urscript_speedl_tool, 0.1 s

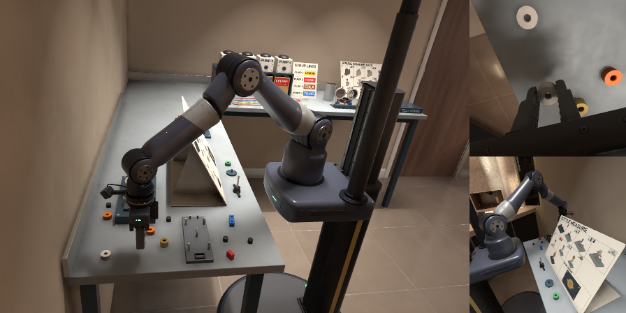R -185 622 739, 1 100 0, -20 0 98, 25. Base. Camera 676, 5 43 90, 99 -11 0

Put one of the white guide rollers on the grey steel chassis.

speedl(in_tool([-0.121, -0.002, -0.100, -0.02, 0.04, 0.00]), a=5)
rq_move(220)
set_base([0.000, 0.000, 0.00])
